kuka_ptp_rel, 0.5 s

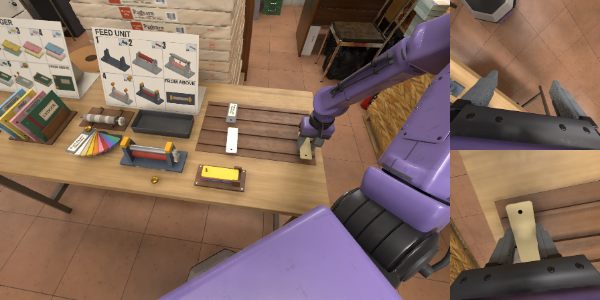R joints 158 37 -31 118 -29 -32 33, 347 -483 33, 0 0 -100, 58 82 0, 39. L joints 170 -10 -36 119 36 -70 -24, 371 415 253, 0 0 -100, 0 100 0, 94. Torso joints 717. Base. Head -27 56. Camera 114 -33 617, 50 -25 -83, -45 -89 0

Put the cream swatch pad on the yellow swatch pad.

R: PTP_REL {A1 3.35, A2 -10.65, A3 2.92, A4 6.02, A5 11.53, A6 -2.09, A7 13.24}
R: GRIP(34.6)
L: PTP_REL {A1 -0.07, A2 -0.02, A3 0.07, A4 -0.08, A5 0.04, A6 -0.04, A7 0.09}
